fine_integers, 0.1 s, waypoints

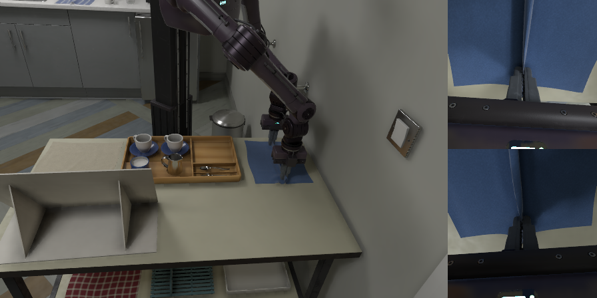R 481 -109 18, 0 0 -100, 82 58 0, 2. L 354 67 18, 0 0 -100, -81 -58 1, 2. Base. Camera 701 -1008 758, -38 72 -58, 86 51 7
48070,-10858,1824,-14435,-27890,-19,190,35445,6730,1760,27873,-14382,-17,190,0,0,0

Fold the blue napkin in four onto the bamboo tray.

48055,-10849,3496,-14393,-27920,-14,106,35417,6723,3554,27886,-14424,67,142,-2,2,5
